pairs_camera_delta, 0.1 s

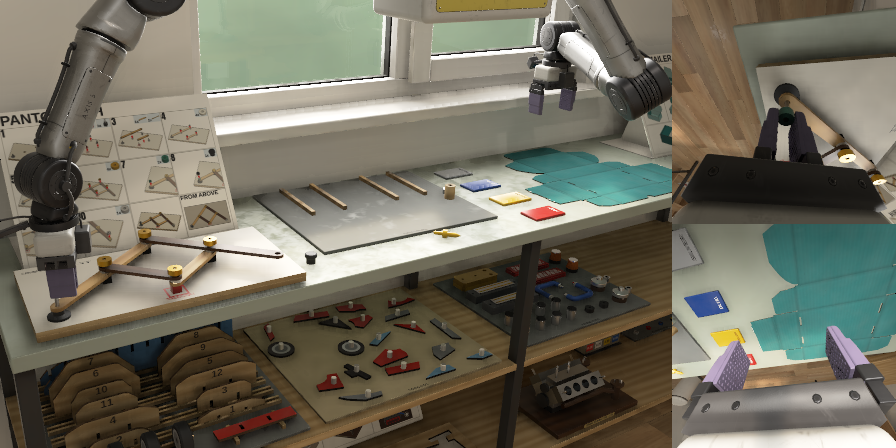R 540 -294 1833, -2 93 38, 87 -17 47, 94. L -421 95 1130, -1 92 38, -25 -37 89, 17. Base. Camera 600, 2 -93 -38

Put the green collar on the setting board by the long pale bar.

R: position x=+0 y=-1 z=+0 | L: position x=-1 y=+3 z=+3 rotation rx=+0.0 ry=+0.0 rz=+0.1 grip=-17 | base forward=+0 left=+0 turn_left=+0.0
